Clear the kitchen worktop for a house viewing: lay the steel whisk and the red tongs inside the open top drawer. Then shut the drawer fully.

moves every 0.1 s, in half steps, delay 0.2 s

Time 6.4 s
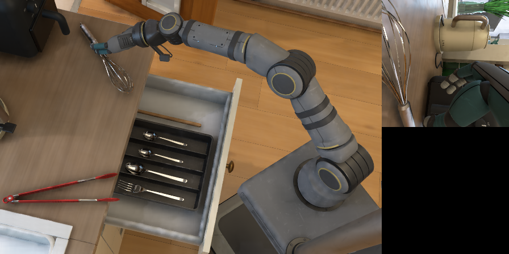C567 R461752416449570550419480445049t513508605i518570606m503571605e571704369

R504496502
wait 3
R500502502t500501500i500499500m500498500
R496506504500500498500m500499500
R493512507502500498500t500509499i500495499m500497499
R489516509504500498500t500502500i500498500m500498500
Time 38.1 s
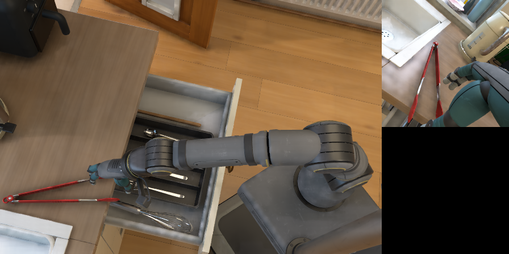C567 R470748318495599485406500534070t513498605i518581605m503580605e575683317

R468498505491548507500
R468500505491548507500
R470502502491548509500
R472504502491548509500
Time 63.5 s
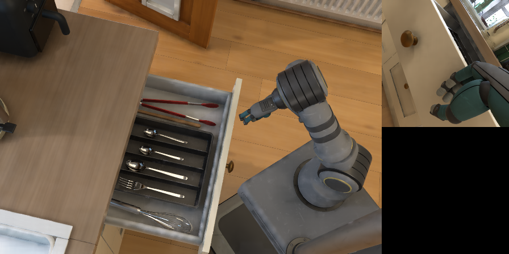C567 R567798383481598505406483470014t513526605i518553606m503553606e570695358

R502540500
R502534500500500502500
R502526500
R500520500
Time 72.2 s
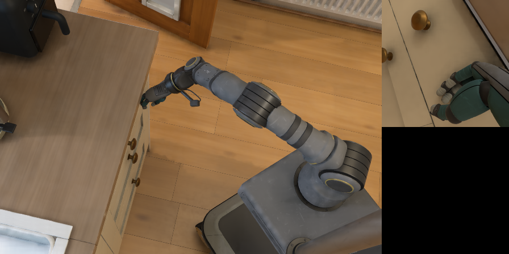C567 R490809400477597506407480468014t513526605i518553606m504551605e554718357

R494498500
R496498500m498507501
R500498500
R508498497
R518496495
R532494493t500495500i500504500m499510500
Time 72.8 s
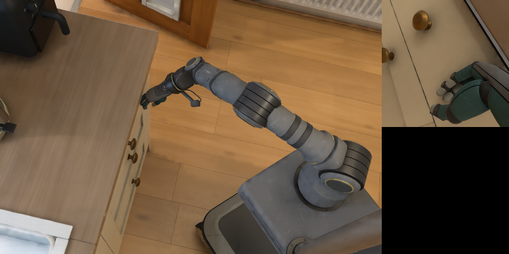C567 R491809400478597506407480468015t513526605i518553606m503554605e554717356

R547492490t500490500i500510500m500511499
R561490489t500485500i500515500m501510499
R571484486t500482500i500518500m501511500
R579480484t500481500i500518500m501513500
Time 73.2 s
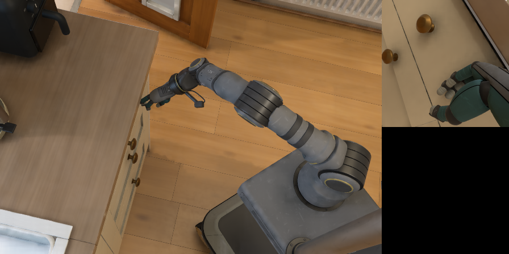C567 R496809399478597506407481469029t513520605i518559606m502565605e555713356

R579474482t500481500i500518500m501516500
R573468482t500484499i500513499m501516500
R565466485t500489498i500509498
R555466488i500505498
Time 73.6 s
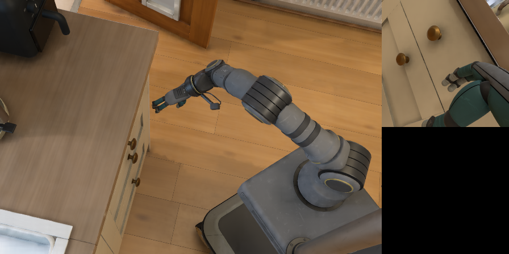C567 R508805396478597506407481469071t513498605i518582606m503581606e559705354

R547468490
R540470493
R532474495i500504499
R526480496
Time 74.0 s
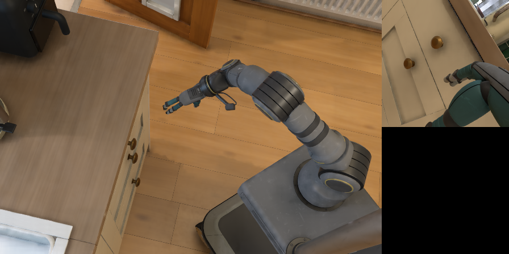C567 R517800394478597506407481469080t512490603i518585605m504589606e562699353

R518484497
hold
hold
hold
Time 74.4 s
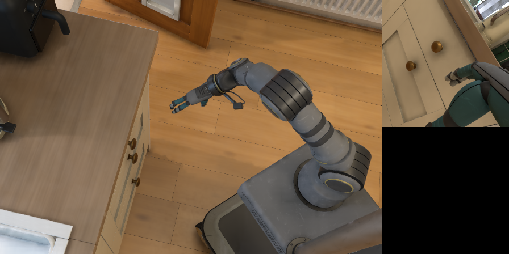C567 R521797393478597506407481469080t512490603i518589604m504589606e564696352

hold
hold
hold
hold
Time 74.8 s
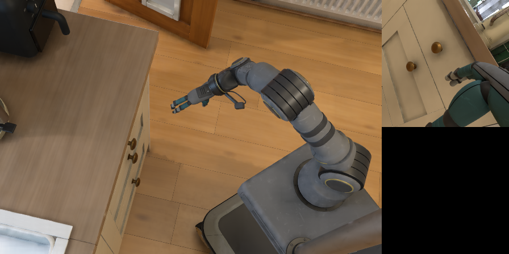C567 R521796393478597506407481469080t512490603i518589604m504589606e565696352

hold
hold
hold
hold
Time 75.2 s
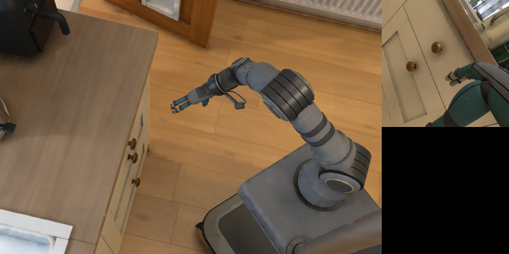C567 R521796393478597506407481469080t512490603i518589604m504589606e565696352

done
